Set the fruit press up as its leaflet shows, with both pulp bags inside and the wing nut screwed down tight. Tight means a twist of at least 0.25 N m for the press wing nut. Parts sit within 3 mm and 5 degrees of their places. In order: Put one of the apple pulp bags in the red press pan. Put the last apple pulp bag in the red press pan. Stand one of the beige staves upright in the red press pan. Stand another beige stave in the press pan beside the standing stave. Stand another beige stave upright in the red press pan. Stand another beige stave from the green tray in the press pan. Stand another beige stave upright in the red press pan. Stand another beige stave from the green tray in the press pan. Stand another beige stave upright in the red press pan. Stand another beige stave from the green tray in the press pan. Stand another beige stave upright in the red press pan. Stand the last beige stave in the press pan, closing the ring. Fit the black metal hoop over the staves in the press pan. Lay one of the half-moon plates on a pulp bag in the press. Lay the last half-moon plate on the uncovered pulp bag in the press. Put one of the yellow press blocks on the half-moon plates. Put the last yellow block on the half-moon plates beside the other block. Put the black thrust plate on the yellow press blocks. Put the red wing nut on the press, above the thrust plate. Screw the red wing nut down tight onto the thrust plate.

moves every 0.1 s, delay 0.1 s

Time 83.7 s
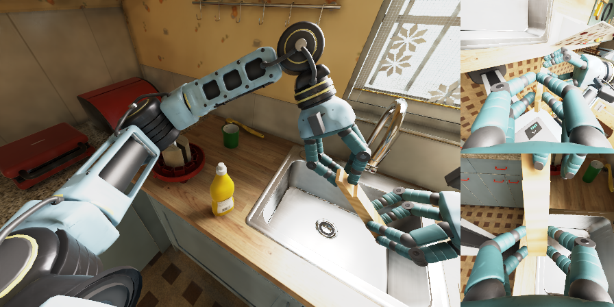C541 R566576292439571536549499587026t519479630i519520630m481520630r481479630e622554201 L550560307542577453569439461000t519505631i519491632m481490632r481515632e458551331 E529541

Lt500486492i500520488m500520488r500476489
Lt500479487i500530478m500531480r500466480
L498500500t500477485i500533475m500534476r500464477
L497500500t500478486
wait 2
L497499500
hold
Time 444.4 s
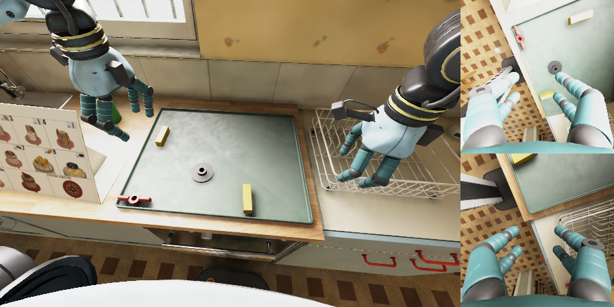C553 R559578301501600499543500590046t519468630i519530631m481531631r481471630e621540258 L449565322500600499544501590053t519534631i519465631m481464631r481534631e387528280 E507553

R434561511501547501500t500498501i500504501m500503501r500495501e466511553 L479564561501541500500t500495499i500508499m500508499r500492499
R431564510501549501500i500505501e458513555 L478566563502542500500t500499500i500501500m500503500r500499500
R431565510501550501500r500491502 L478567563502543500500t500495499i500507499m500507499r500493499e515517524
R432564509502549501500 L478567563502543500500t500501501i500498501m500499501r500502501e519517526
R437559509502546501500 L478567564503543500500e525517530
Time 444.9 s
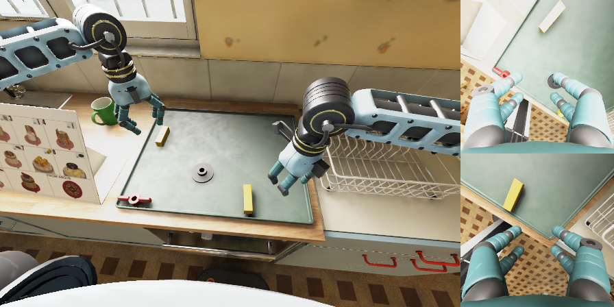C553 R534602306501600499589499546046t519468631i519531631m481531631r481469631e607544278 L441591346500600498585501553043t519530630i519471630m481470630r481529631e390536287 E507553

R444552508502540501500 L478566563503542500500e529522531
R457540506502531501500 L480561559503540500500r500502500
R470528503502521502500 L483554552503535500500i500499500
R484515501502512502500 L488541539503527500500
R493507499 L492529527503519500500
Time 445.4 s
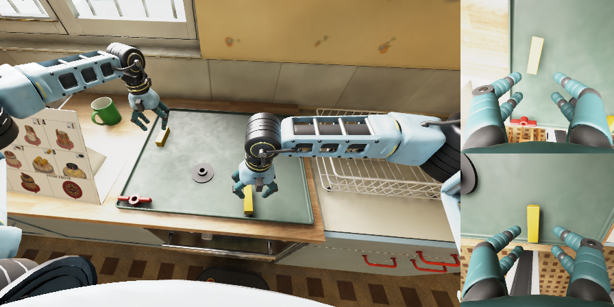C554 R515620308501600499600499501048t519468631i519531631m481532631r481468631e589553291 L433615370501600498600499502048t519532631i519468631m481468631r481532631e403544299 E507553

L496516515502512501500
R500500498500501500500 L498507507502506501500
hold
hold
hold
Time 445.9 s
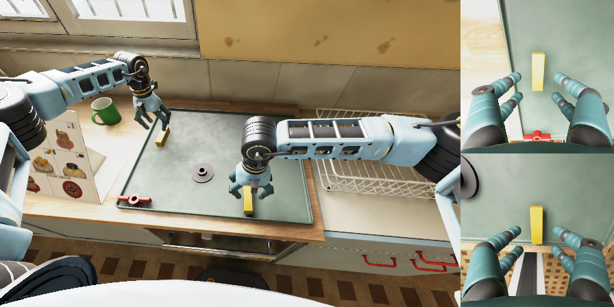C553 R514621309501600500600499498048t519468631i519531631m481532631r481468631e587554292 L431621375500600499599500489048t519532631i519468631m481468631r481532631e408549304 E507553

hold
hold
hold
L502498498
R501500499 L503498498
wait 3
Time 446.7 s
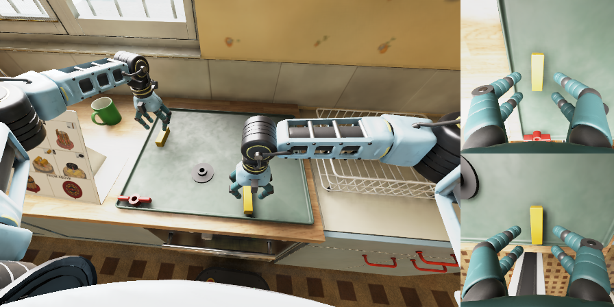C553 R514621309501600500600499498048t519468631i519531631m481532631r481468631e587554292 L431621375500600500599500489048t519532631i519468631m481468631r481532631e408549304 E507553

R501499499
hold
L501500499
L501507498
R501500499 L501516498500501500500
L500525498
L500530498
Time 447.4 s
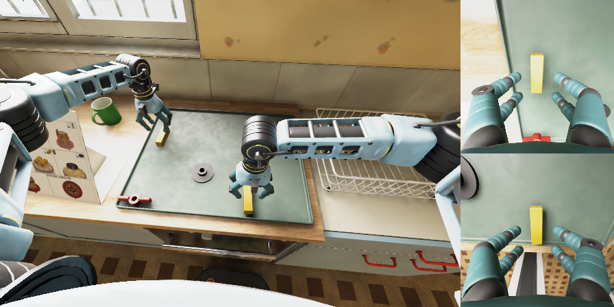C553 R514621309501600500600499498048t519468631i519531631m481532631r481468631e587554292 L432624375500600500599500488048t519532631i519468631m481468631r481532631e409550304 E507553

L500529499
L501525498t500494500i500506500m500506500r500494500
L501516498t500488500i500512500m500512500r500488500
L501509498t500488500i500512500m500512500r500488500
Lt500487500i500513500m500513500r500487500
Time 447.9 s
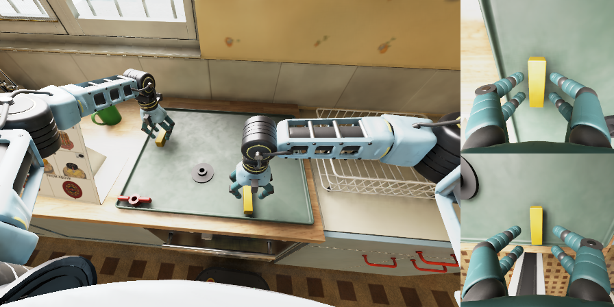C554 R514621309501600500600499498048t519468631i519531631m481532631r481468631e588554292 L432634375500600500599500488034t519524631i519475632m481475631r481525631e411555305 E507553

Lt500496499i500506499m500505499r500495499
Lt500489496i500517494m500517494r500483494
Lt500481490i500530484m500529485r500471485
Lt500476488i500536479m500536480r500465480
Lm500535480
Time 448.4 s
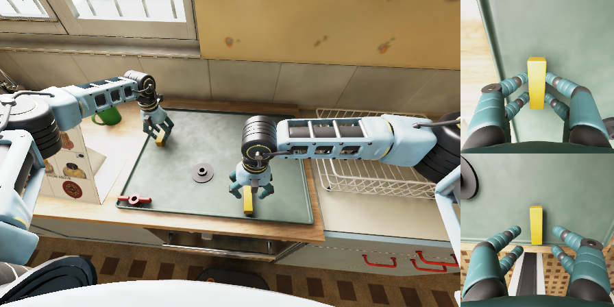C553 R514621309501600500600499498048t519468631i519531631m481532631r481468631e588554292 L431635375500600500599500488020t519517630i519481631m481482631r481518631e411556305 E507553

hold
hold
R501508499
R501516499501499501500
R500526499
R500530498
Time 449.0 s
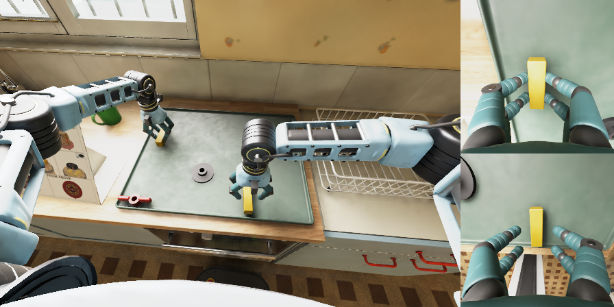C553 R514624309500600500600500498048t519468631i519531631m481532631r481468631e587555292 L431635375500600500599500488019t519517630i519482631m481482631r481517630e411556305 E507553

R500529498
R501525498t500506500i500494500m500494500r500506500
R501517499t500512500i500488500m500488500r500512500
Rt500512500i500488500m500488500r500512500
Rt500512500i500488500m500488500r500512500
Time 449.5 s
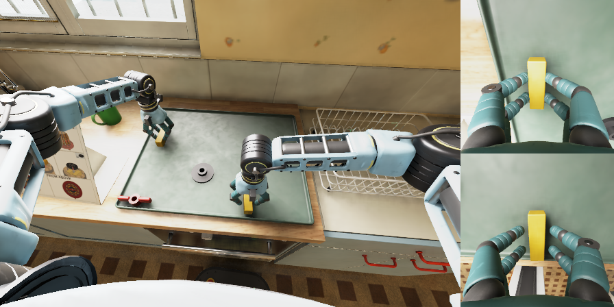C554 R514634309500600500600500499033t519476631i519525631m481525631r481475631e586560292 L431635375500600500599500488019t519517630i519482631m481482631r481517630e411556305 E507553

R501501499t500503499i500495499m500495499r500505499
Rt500510496i500484494m500484494r500516494
Rt500519491i500471485m500471485r500529485
Rt500524489i500465480m500465480r500535480
hold
hold
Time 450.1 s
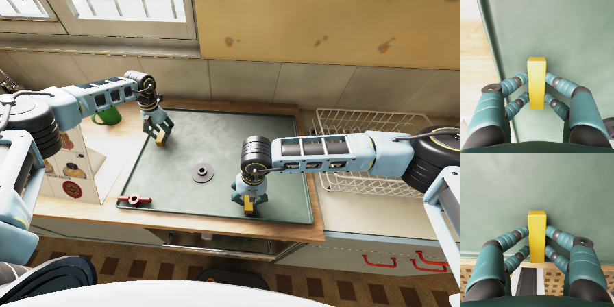C554 R514635309500600500600500499020t519483630i519518630m481518631r481482630e586561292 L431635375500600500599500488019t519517630i519482631m481482631r481517630e411556305 E507553

R501491498m500466480 L501490498
R502482498t500522490 L501481497
R506466498500502500500 L503465491500502500500
R513453496500504500500 L506452482500505500500
R526441494500507500500 L510442467500510499500
R538435491500510500500 L514437452500515500500
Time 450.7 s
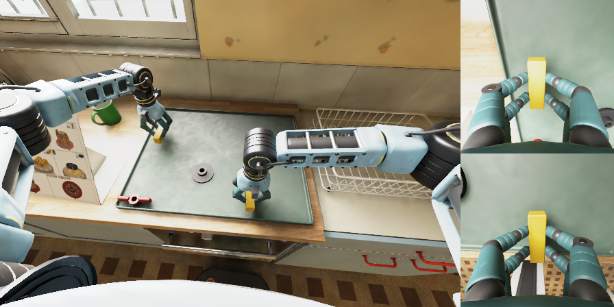C554 R515626308500600501600500497020t519483630i519518630m481518630r481482630e589556291 L432626373500600500599500486019t519517630i519482631m481482631r481517630e407551303 E507553

R547431489500512500500 L516435442500518500500
R552430488499513500500 L518435437499519500500
R553429488499514499500 L518435436499520500500
R553429488499514499500 L518435437498520500500
R553429489499514499500 L518436437498520500500e483481475
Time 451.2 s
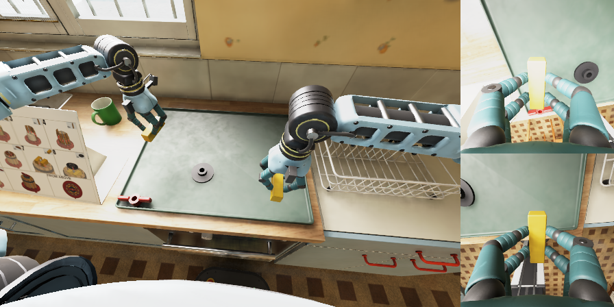C553 R532600306499600501598502482019t519483630i519518630m481518630r481482630e605545280 L438601353501600502593500464019t519517630i519482631m481482631r481517630e392541291 E507553

R553429488499514499500 L518436437498520500500e488481479
R553429488499514499500 L518435436498520501500e491483482
R552430488499514499500 L518436436498519501500e494483485
R549433488499513499500 L516440439498518501500e498483489
R545439489499512499500 L515445445498517501500e500484493
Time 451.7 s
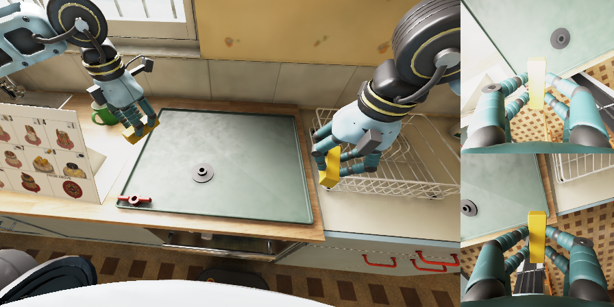C553 R553571302499600502593501463019t519483630i519518630m481518630r481482630e617537264 L445576329500600502580501440019t519517630i519482631m481482631r481517630e386535281 E507553

R535452491499510499500 L511457457498514500500e502487496
R525465494499507499500e503489487 L508469469498510500500
R515480497e501491492 L505482482498506500500
hold
R502496499
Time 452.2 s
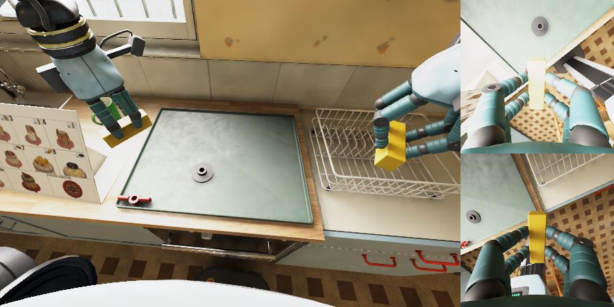C553 R566553299499600501587501451019t519483630i519518630m481518630r481482630e620532256 L449559313500600501569501427019t519517630i519482631m481482631r481517630e386530279 E507553

hold
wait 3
Lt500478490i500536478m500535479
R499500498 L499500498
hold
hold
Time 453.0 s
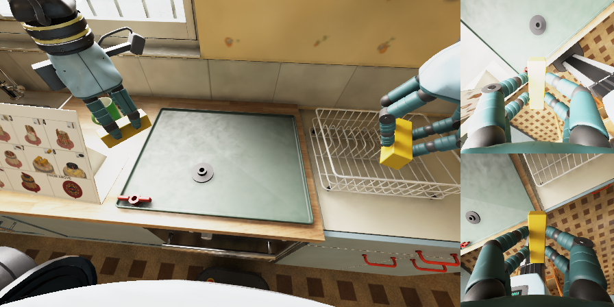C553 R567552299500600501587500451019t519483630i519518630m481518630r481482630e620532256 L450559313500600500568500427019t519517630i519482631m481482631r481517630e386529279 E507553

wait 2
B500501500
B500505500
L499500499 B499510501
B499515502
B499521503
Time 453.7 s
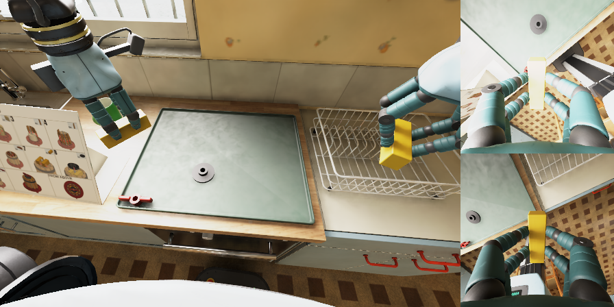C553 R566553299500600501587500451019t519483630i519518630m481518630r481482630e619532256 L449558312500600500568500427019t519517630i519482631m481482631r481517630e385530279 E507553

B498526503
B498531503
B497536503
B497541504
B497545505
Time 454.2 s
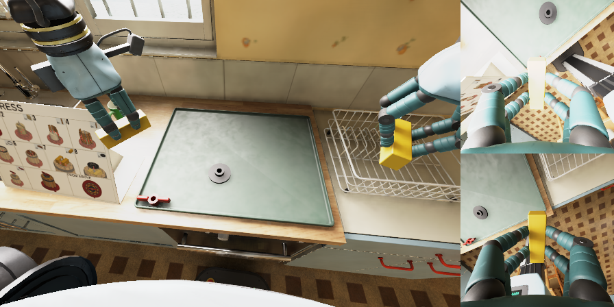C553 R567553299500600501587500451019t519483630i519518630m481518630r481482630e619532256 L449559312500600500568500427019t519517630i519482631m481482631r481517630e385530279 E507553

B497548506
B496552506
B496556506
B496560506
B496562506
